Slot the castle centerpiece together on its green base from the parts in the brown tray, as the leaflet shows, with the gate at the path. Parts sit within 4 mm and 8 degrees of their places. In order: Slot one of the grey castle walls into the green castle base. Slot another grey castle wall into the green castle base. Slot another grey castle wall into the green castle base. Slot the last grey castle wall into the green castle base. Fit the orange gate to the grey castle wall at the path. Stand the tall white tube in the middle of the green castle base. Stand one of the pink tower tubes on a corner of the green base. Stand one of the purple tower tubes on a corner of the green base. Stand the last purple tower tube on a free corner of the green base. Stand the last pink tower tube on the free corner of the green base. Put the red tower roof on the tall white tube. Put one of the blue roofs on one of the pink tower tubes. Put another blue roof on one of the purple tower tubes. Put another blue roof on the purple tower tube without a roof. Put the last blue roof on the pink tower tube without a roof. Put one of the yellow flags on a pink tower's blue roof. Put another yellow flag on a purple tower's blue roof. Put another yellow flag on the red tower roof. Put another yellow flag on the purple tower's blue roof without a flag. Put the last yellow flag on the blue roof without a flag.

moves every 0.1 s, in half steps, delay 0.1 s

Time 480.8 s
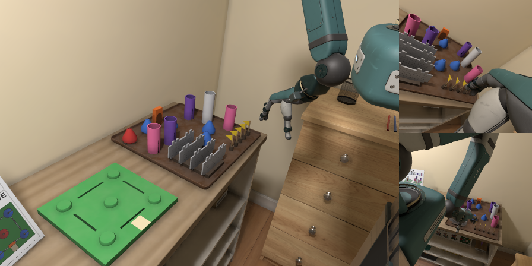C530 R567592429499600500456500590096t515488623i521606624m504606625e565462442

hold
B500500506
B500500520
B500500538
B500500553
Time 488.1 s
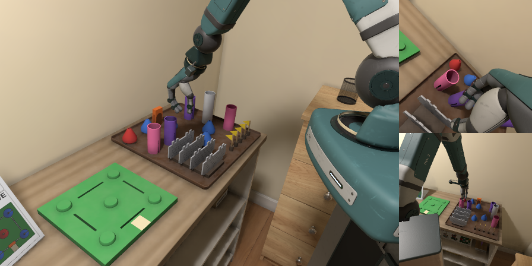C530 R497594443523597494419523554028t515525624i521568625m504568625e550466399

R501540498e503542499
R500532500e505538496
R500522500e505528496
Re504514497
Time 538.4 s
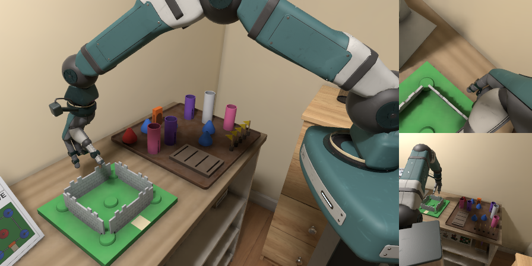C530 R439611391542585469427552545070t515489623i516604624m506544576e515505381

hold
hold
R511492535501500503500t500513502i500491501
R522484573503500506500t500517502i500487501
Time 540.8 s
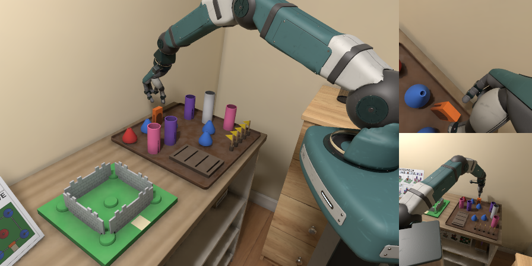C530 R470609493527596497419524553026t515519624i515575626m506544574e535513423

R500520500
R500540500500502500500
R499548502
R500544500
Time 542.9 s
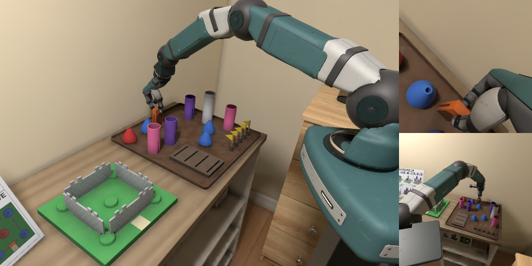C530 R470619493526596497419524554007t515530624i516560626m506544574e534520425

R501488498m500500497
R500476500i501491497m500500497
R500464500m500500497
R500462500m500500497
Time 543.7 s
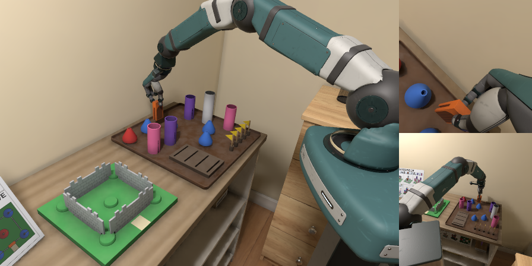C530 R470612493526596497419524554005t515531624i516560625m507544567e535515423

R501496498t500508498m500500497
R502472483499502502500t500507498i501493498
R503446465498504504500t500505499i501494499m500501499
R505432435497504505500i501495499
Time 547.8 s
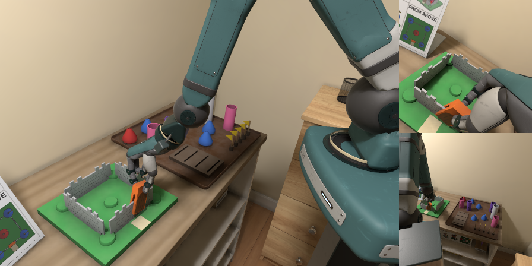C530 R477613375498596474414512550006t515531624i515560625m507544568e534478373

R499508502
R499504502
R500502500
R500500500
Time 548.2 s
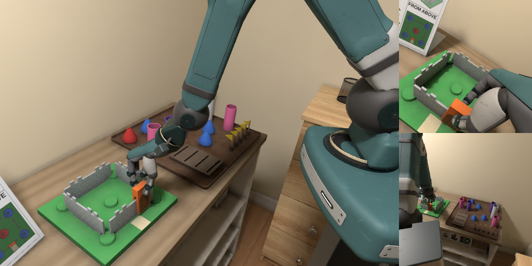C530 R477615376498596474414512550006t515531624i516560625m507544568e533478373

R500494500
R499488497
R493490487497500501500
R485496476496500503500
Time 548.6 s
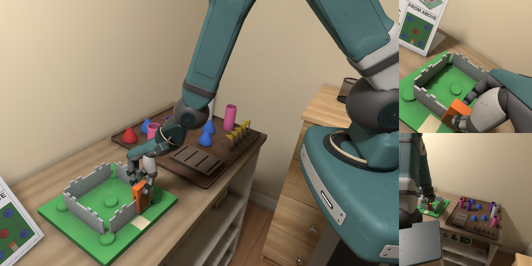C530 R477613375498596474414512550006t515531624i516560625m507544568e534477373

R480500469496500503500
R482500470496500503500
R490500481496500503500
hold
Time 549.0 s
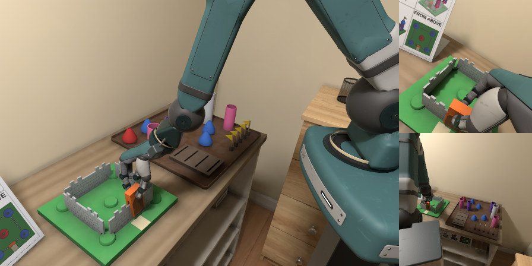C530 R473613369496596471414512549006t515531624i516560625m507544568e533478370

hold
hold
R500504500498504504500
R501508498497506505500
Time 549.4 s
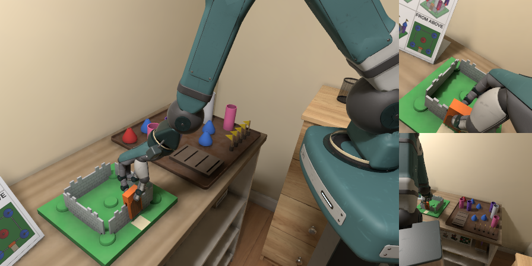C530 R473613369495595470414511550006t515531624i516560625m507544568e533478370

R501512498495506504500
R501514498
R500516500
R498514499
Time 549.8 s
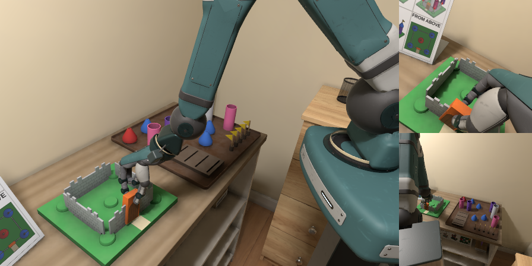C530 R473616369492595469415510552006t515531624i516560625m507544568e530481370

R500510500
hold
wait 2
R499498502
R501496503
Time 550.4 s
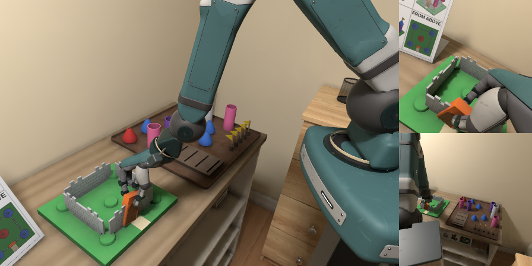C530 R473617369492595469415510552006t515531624i516560625m507544568e529482370

R503496506499502502500
R505498507
R505500507500502500500
R502500508
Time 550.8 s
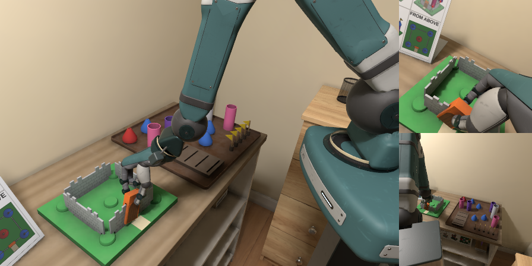C530 R474617370491595469416510553006t515531624i516560625m507544568e530481371

R504500509500502500500
R505498507
R505498507500502500500
R503500506
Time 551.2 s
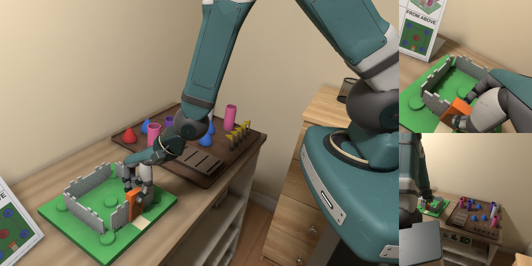C530 R474617371491595469417510554006t515531624i516560625m507544568e531481372

R503504506500502500500
R503506506
R503510504
R501512503
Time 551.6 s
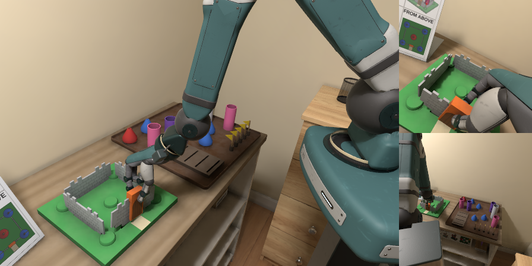C530 R475617372490595469417510555006t516530624i516560625m507544568e530482372

R502510501
hold
hold
R499500502
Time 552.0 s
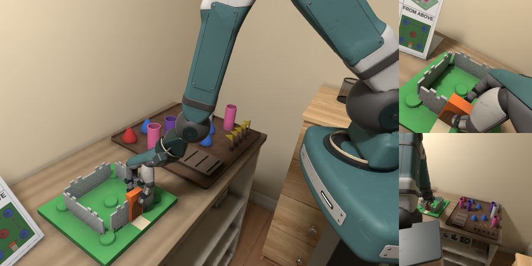C530 R475619373490595469417510555006t516531624i516560625m507544568e529482373

hold
R497502496
R497504494500498500500
R497500494
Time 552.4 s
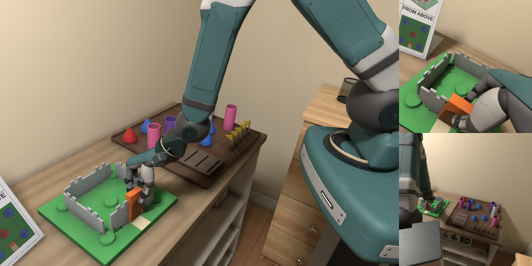C530 R475619372490595469417510555006t516531624i516560625m507544568e529483372

R497496496
R497496496
R496496498
R496498498
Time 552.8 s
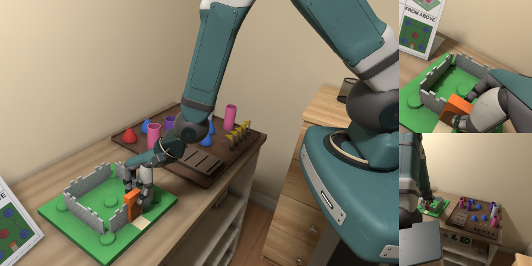C530 R474619371491595469417510554006t516531624i516560625m507544568e529482372

R498502499
R498506499
R500508500
R501506498
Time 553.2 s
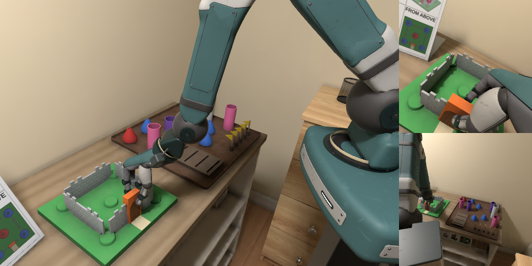C530 R474619371491595469417510554006t516531624i516560625m507544568e528483372

hold
R500502500
hold
Rt499502500
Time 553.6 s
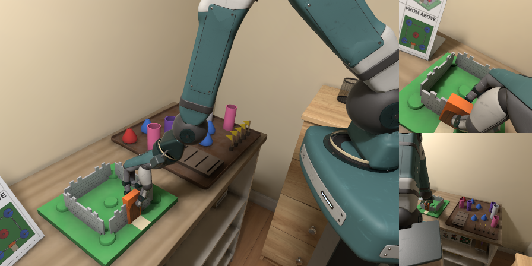C530 R474620371491594469417510554006t516530624i516560625m507544568e528483372

Rt500501500i500499500
Rt500499500i500501500
Rt500497500i499504500
Rt500495500i500506500
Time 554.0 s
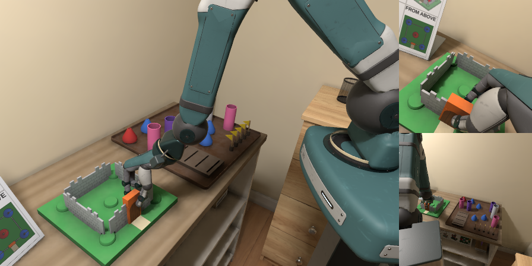C530 R474620371491595469417510554007t515530624i516560625m507544568e528483372

Rt500492500i500510500m500500502
Rt500495500i500508500m500499503
Rm500499504
Rm499500502
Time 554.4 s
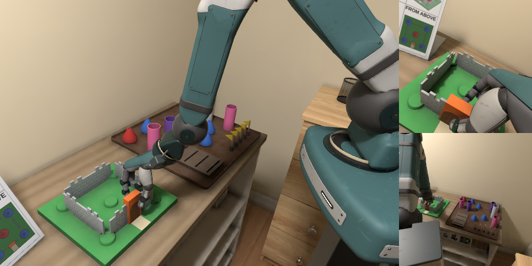C530 R474620371491595469417510554019t515522624i515570625m507543571e528484372

Rm499501502
hold
Rm500500502
Rm500500501
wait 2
R500484500
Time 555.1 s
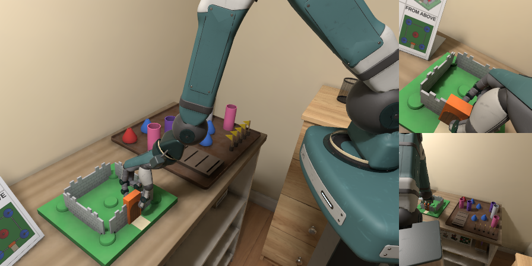C530 R474620371491594469417510554020t515522624i515572625m506543574e528484372

R500466500
R502448501
R500440500
R500458500
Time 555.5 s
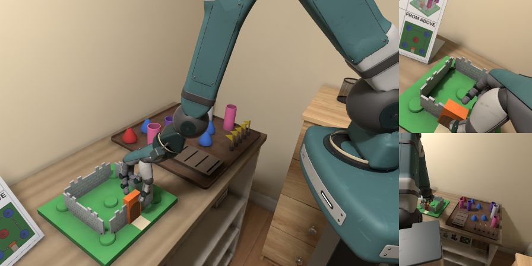C530 R474614371491595469417510554020t515522624i515572625m506543574e533479371

R501484498
hold
hold
hold
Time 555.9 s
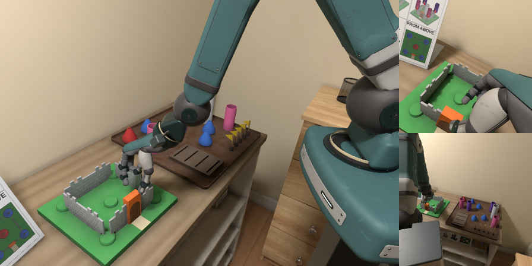C530 R474608371491595469417510554020t515522624i515572625m506544574e537475371

Rt500497501i500505501m500500504
Rt500486502i501516502m499502520
Rt500475501i503526501m498523542
Rt500471498i503526498m498555545
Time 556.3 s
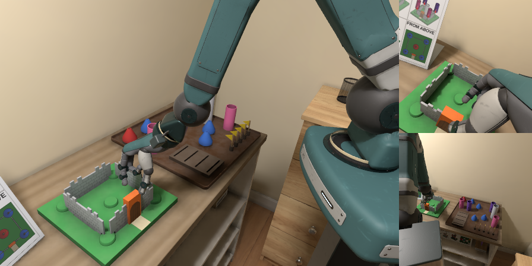C530 R474608371491594469417510554035t515513626i516583627m505543588e537475371

Rt500479496i502517496m499553528
Ri503508498m500539508
Rt500496499m500517500
Rm500508499
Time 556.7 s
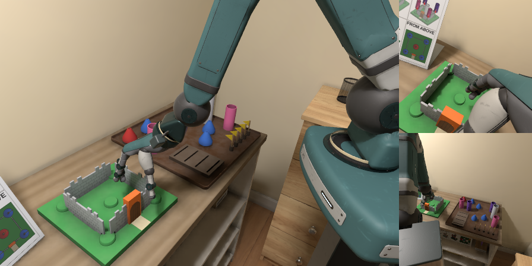C530 R474608371491594469417510554096t515488623i520603625m504602626e537475371

hold
hold
R511490535503504499500t500505502i501494501m500494500
R525478572505510498500t500512501i500488501m500488500
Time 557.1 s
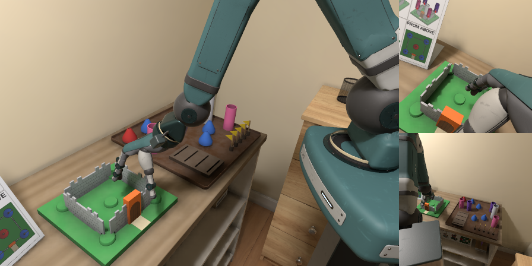C530 R474608371491594469417510554096t515488623i521605625m504606625e537475371

R536470598507516499500t500512501i500490500m500488500
R540468612507518499500t500511500i500493499m500488500
R542470622510520498500t500506499i500494499m500495500
R544470630509520496500t500505499i500497500m500495500
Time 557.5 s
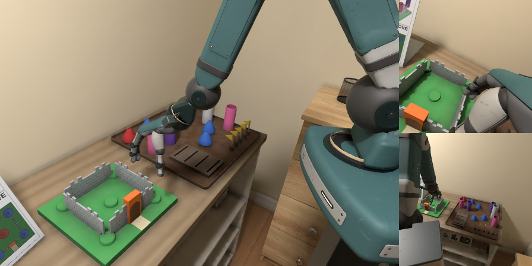C530 R480603389488596474422508563075t515501626i521592626m504593625e545471377

R547470634509522496500t500503500i500497500m500496500
R547470636509522496500t500500499i501500500m500499500
R549476637510520494500t500504500i500497500m500499500
R550478640510518494500t500502500i500499500m500499500
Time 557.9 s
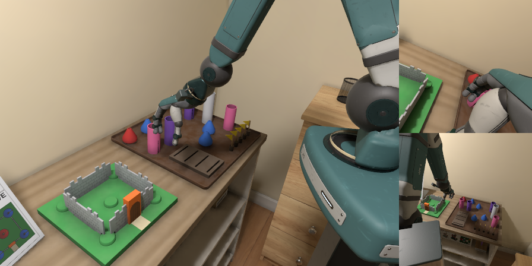C530 R490596418487598482434505575067t515505624i521588626m504588625e556467387

R550484640510518494500t500504500i500498500m500497500
R550486640510518494500t500500499i500500499m500499500
R550492640508516493500t500499500i500500499
R549494642508514493500t500499500i500501500
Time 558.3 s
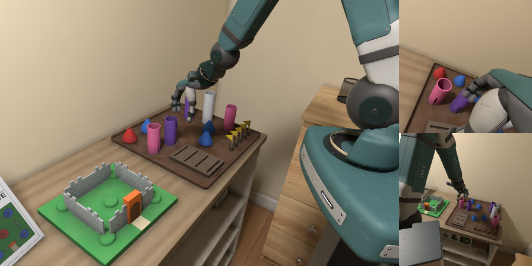C530 R500593446490599490445503583062t515508624i521586625m504586625e560468395

R550500640508512493500
R551502638508512493500
R551506638508510493500
R549508637508508493500
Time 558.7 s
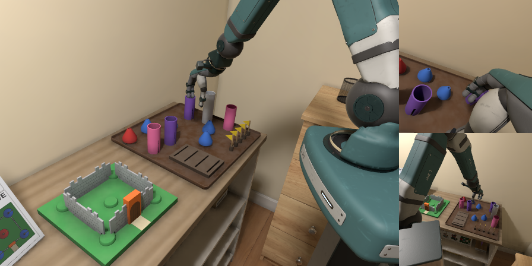C530 R509593474494600495453501588064t515507624i521587625m504586625e561474407

R547510629506506492500
R544510617506506492500
R538510599506504494500
R531508582505502496500
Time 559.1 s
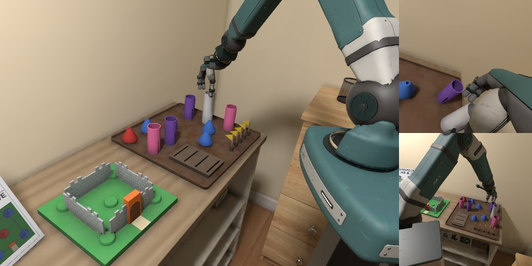C530 R517594497499600499456501590064t515507624i521587625m504586625e563481417

R520506552504502497500
hold
hold
hold
